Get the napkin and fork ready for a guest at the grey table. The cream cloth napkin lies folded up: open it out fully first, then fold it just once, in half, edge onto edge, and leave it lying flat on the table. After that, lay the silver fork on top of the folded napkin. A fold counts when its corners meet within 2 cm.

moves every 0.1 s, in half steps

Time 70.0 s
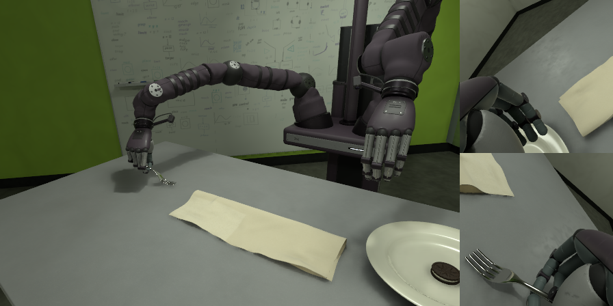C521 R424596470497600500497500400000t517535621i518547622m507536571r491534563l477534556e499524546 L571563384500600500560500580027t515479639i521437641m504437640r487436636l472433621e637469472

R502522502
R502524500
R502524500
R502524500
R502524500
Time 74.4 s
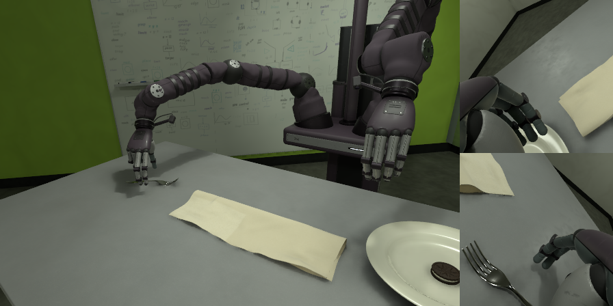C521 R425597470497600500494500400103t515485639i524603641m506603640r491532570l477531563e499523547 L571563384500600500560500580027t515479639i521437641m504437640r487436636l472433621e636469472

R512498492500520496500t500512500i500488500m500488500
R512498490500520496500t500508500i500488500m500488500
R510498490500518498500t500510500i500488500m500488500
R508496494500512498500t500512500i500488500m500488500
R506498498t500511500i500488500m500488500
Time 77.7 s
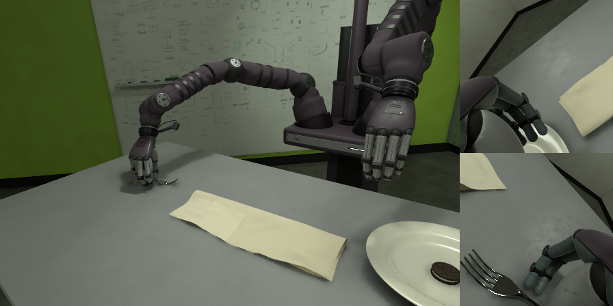C521 R427602468501600500481500402025t515522640i523562640m506562640r491532570l478532563e499521546 L571563384500600500560500580027t515479639i521437641m504437640r487436636l472433621e636469472

hold
hold
Rt500506500i500496500m500496500
hold
Ri500496500m500496500
Rt500506499i500496500m500496500
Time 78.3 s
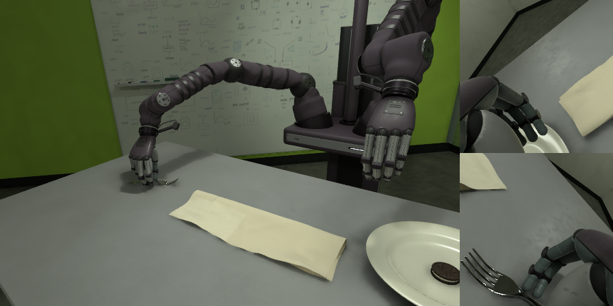C521 R427602468501600501481501402018t515524640i523557640m506557640r491532570l478532563e499521546 L571563384500600500560500580027t515479639i521437641m504437640r487436636l472433621e636469472

Rt500506499i500496500m500496500
Ri500495500m500496500
Rt500505500i500496500m500496500
Rt500504500i500496500m500496500
Rt500505500i500496500m500495500
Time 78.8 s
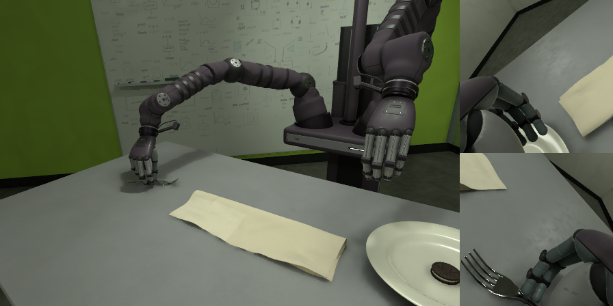C521 R427602468501600500481501402007t515528640i523550641m506550640r491532570l478532563e499521546 L571563384500600500560500580027t515479639i521437641m504437640r487436636l472433621e636469472

Rt500505500i500495500m500495500
Rt500506500m500496500
Rt500504499i500500499m500500499r500500499
Rt501508497i499499498m500498498r500500497l500500498
Rt501511497i499497498m500497498r500500496l500500497
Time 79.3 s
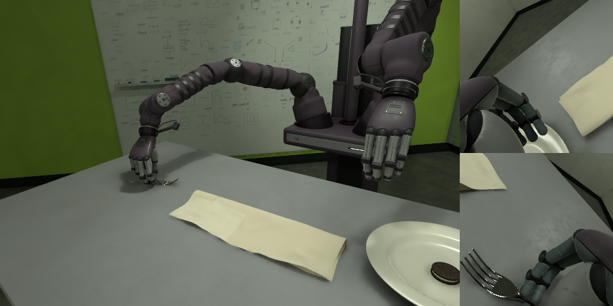C521 R427602468501600500481501402004t515529640i524548640m506548640r491532569l478532562e499521546 L571563384500600500560500580027t515479639i521437641m504437640r487436636l472433621e636469472

Rr500500496
Rr500500496l500501497
Ri499496499m499496498r500501496l500501497
Rr500501497l500501497
Rr500501497l500501497
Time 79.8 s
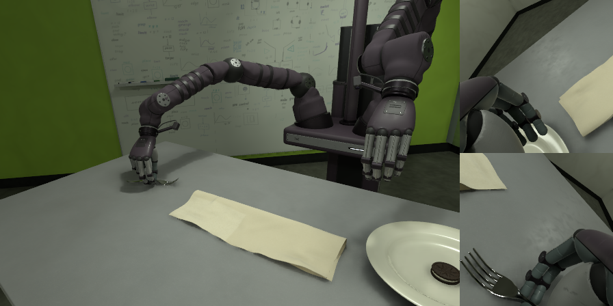C521 R427602468501600500481501402003t515530640i523548640m506548640r491533562l478533557e499521546 L571563384500600500560500580027t515479639i521437641m504437640r487436636l472433621e636469472

Rr500501497l500501497
hold
Rr500501498l500501498
hold
R504498500r499502498l500501498
R504488500
R502480500
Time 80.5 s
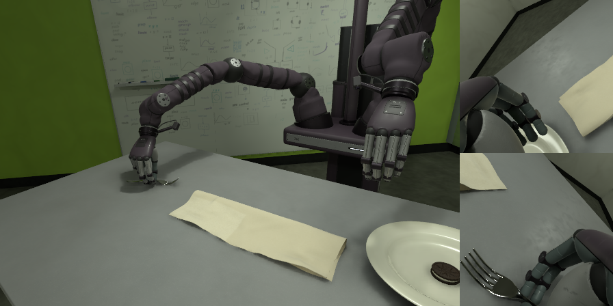C521 R427602468501600500481501402002t515531640i523548641m506548640r490536557l478535552e499521547 L571563384500600500560500580027t515479639i521437641m504437640r487436636l472433621e636469472

R502470500500500500500
R502460500
R502456500
R502454500
R502456500
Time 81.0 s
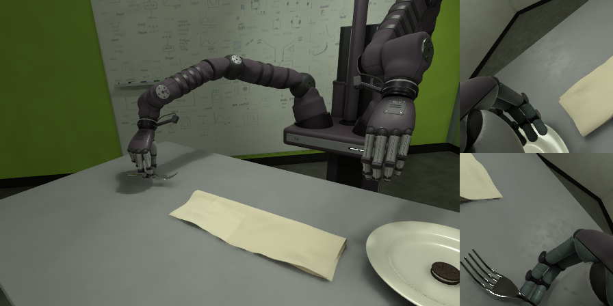C521 R427595468501600500481501402002t515531640i523548641m506548640r490536557l478535552e500518547 L571563384500600500560500580027t515479639i521437641m504437640r487436636l472433621e637469472

R502466500
hold
hold
hold
hold
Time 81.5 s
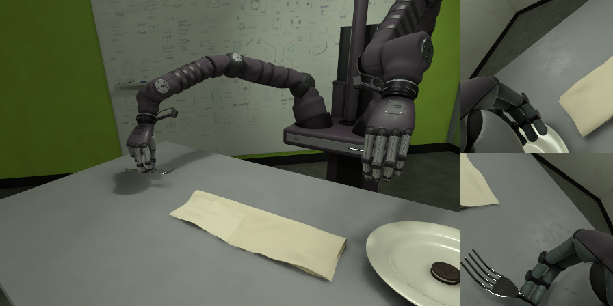C521 R427591468501600500481501402002t515531640i523548641m506548640r490536557l478535552e501517547 L571563384500600500560500580027t515479639i521437641m504437640r487436636l472433621e636469472

R516490490500502500500
R530482476500504500500
R548472458500506500500
R558468446500508500500
R566468438500510500500
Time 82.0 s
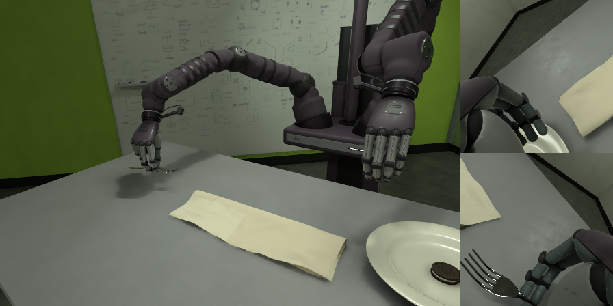C521 R434587461502600500477501403002t515531640i523548641m506548640r490536557l478535552e504511545 L571563384500600500560500580027t515479639i521437641m504437640r487436636l472433621e637469472

R572474432500512500500
R580482426500512500500
R584488422500514500500
R588494420500514500500
R588496418500516502500
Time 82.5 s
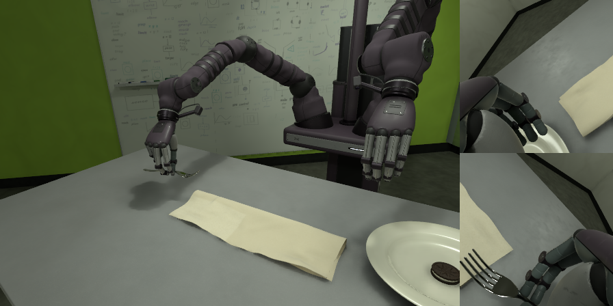C521 R451585445502600500468501405002t515531640i523548641m506548640r490536557l478535552e512502538 L571563384500600500560500580027t515479639i521437641m504437640r487436636l472433621e636469472

R588496418500516502500
R590498416500516502500
R590498416500514500500
R590498416500514500500t500509497l499501500
R588498418500514502500
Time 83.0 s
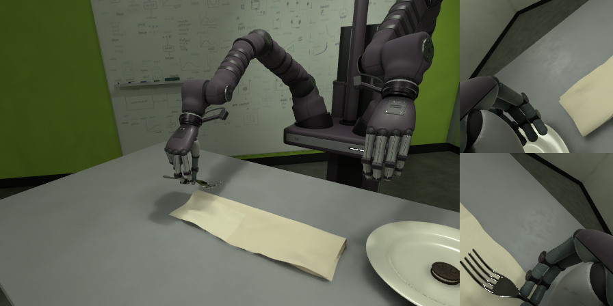C521 R469585428502600500458501409002t515531639i523548641m506548640r490536557l477536552e525498525 L571563384500600500560500580027t515479639i521437641m504437640r487436636l472433621e636469472

R588498418500516502500
R588498418498516502500
R588498416498516500500
R588500416500514500500
R586502418500514500500t500509498i499495498
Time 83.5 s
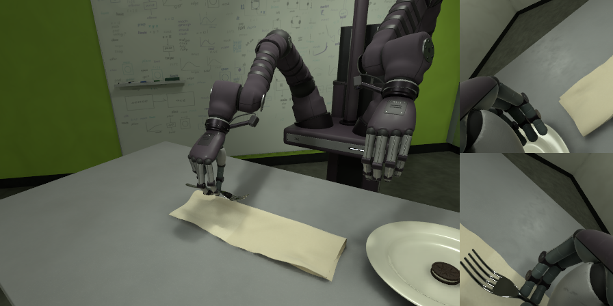C521 R485585412502600500449501414002t515531639i523548641m506548640r490536557l477536552e540499512 L571563384500600500560500580027t515479639i521437641m504437640r487436636l472433621e636469472

R578510428500512502500
R570516438
R560526448500506502500
R552532454
R546540458
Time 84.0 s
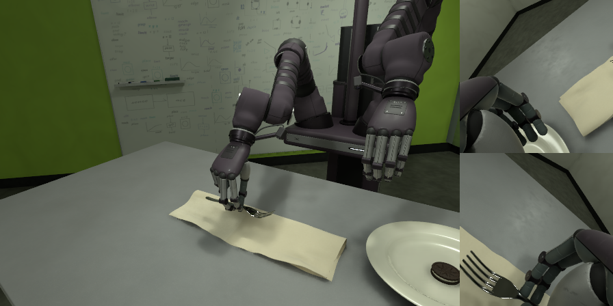C521 R500590398501600500444501417002t515530639i524547640m506548640r490536557l477536552e551507502 L571563384500600500560500580027t515479639i521437641m504437640r487436636l472433621e636469472

R540542462
R530540472498500500500
R520534482
R512528492
R506524498
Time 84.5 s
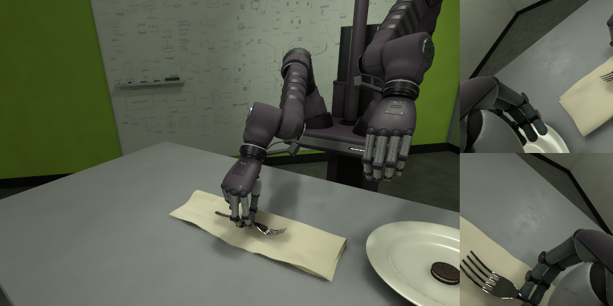C521 R505598393501600500444500417002t515530640i524547640m506548640r490536557l477536552e554515497 L571563384500600500560500580027t515479639i521437641m504437640r487436636l472433621e636469472

R504524500
R502522502
R500514502
hold
hold
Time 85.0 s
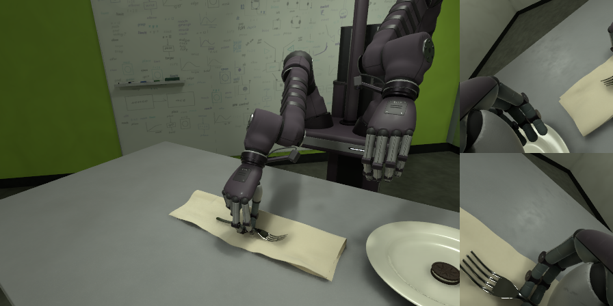C521 R505601393501600500444500417002t515530640i524547640m506548640r490536557l477536552e555517496 L571563384500600500560500580027t515479639i521437641m504437640r487436636l472433621e637469472

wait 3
R500498504
R498498504
hold
hold
Rt501509498i499498499m500497499r500500501l500499501
Rt501502499i500504499m500503499r501498505l501498504
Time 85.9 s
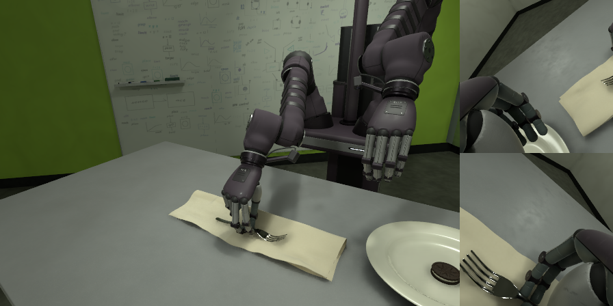C521 R505601393501600500444500417003t515531640i523548641m506549641r490536558l477535553e555517496 L571563384500600500560500580027t515479639i521437641m504437640r487436636l472433621e636469472

Rt500495500i500510500m500510500r500499508l501497507
Rt500493500i500511500m500511500r501497510
Rt500493501i500509501r500497508l500499506
Ri500504500l500499504
Rt500499500l500499503
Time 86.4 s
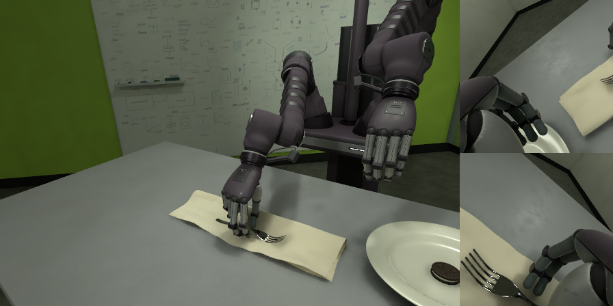C521 R505601393501600500444500417022t515523640i524561640m506561640r491532570l478532562e555517496 L571563384500600500560500580027t515479639i521437641m504437640r487436636l472433621e636469472

hold
R500488504
R500470504
R502450502
R502434502
R502428508
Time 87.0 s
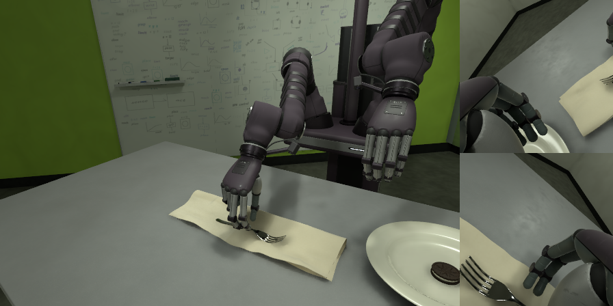C521 R505595393501600500444500417022t515524640i524561640m506561640r491532570l478532563e555514498 L571563384500600500560500580027t515479639i521437641m504437640r487436636l472433621e636469472

R500424516
R500428540
R500436570500502500500
R500444602
R500452624502502500500
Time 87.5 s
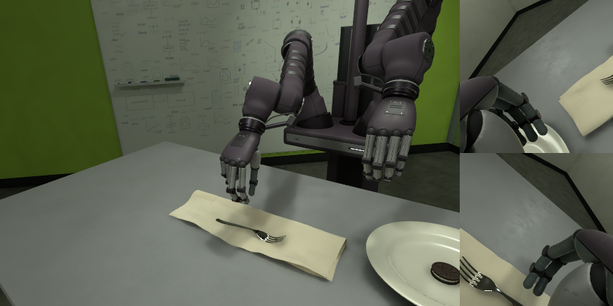C521 R505582402501600499443500418022t515524640i524561640m506561640r491532570l478532563e556498505 L571563384500600500560500580027t515479639i521437641m504437640r487436636l472433621e637469472

R498456634502502500500
R498458638502502500500
R498458640502504500500
R500458642
R500460638
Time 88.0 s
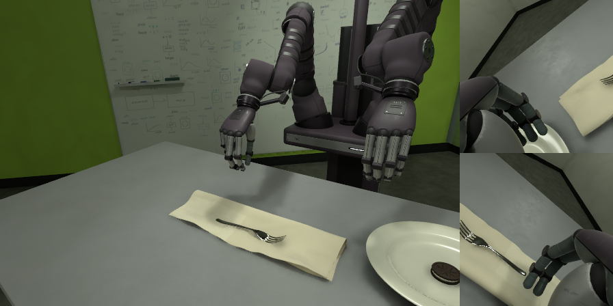C521 R504573430500600499442500419022t515524640i524561640m506561640r491532570l478532563e562477523 L571563384500600500560500580027t515479639i521437641m504437640r487436636l472433621e636469472

R500462634502502500500
R500466618
R500472596
R500480566
hold
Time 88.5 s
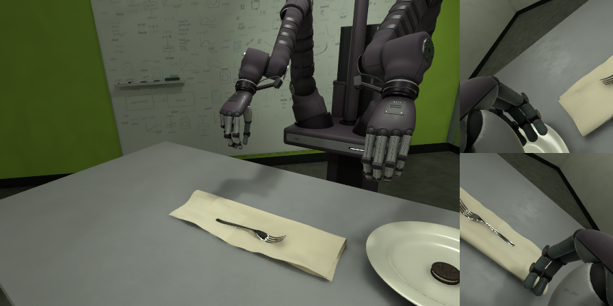C521 R504566452500600500441500419022t515524640i524561640m506561640r491532570l478532563e564466540 L571563384500600500560500580027t515479639i521437641m504437640r487436636l472433621e636469472

hold
R500498506502502500500
hold
hold
hold
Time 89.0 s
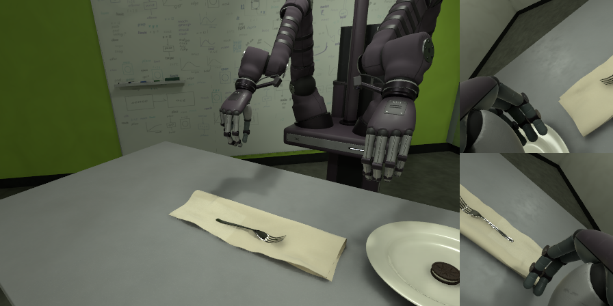C521 R504566454500600501441501420022t515524640i524561640m506561640r491532570l478532563e565465541 L571563384500600500560500580027t515479639i521437641m504437640r487436636l472433621e636469472

hold
hold
hold
hold
hold
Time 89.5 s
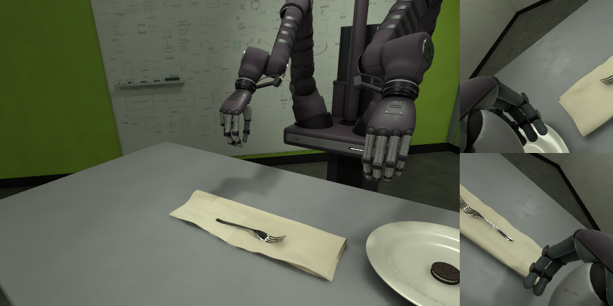C521 R504566454500600501441501420022t515524640i524561640m506561640r491532570l478532563e565465541 L571563384500600500560500580027t515479639i521437641m504437640r487436636l472433621e636469472

hold
hold
hold
hold
hold
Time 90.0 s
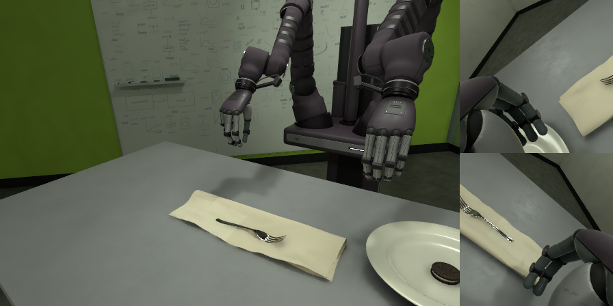C521 R504566454500600501441501420022t515524640i524561640m506561640r491532570l478532563e565465541 L571563384500600500560500580027t515479639i521437641m504437640r487436636l472433621e636469472

done
